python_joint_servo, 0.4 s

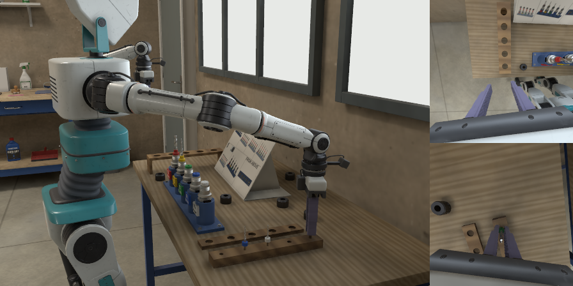R joints 83 52 -107 51 -79 70 -152, 535 -507 54, 0 0 -100, -50 -87 0, 14. L joints 107 84 -87 115 100 -107 32, 350 409 293, 0 0 -100, -2 -100 0, 54. Torso joints 400. Base. Camera -201 -1365 580, 44 87 -24, 89 -45 -1
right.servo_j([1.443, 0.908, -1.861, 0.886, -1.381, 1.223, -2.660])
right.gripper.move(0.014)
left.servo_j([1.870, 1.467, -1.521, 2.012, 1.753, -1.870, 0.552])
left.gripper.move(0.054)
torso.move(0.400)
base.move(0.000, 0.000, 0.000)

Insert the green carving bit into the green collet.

right.servo_j([1.626, 1.002, -1.842, 1.087, -1.440, 1.388, -2.546])
right.gripper.move(0.000)
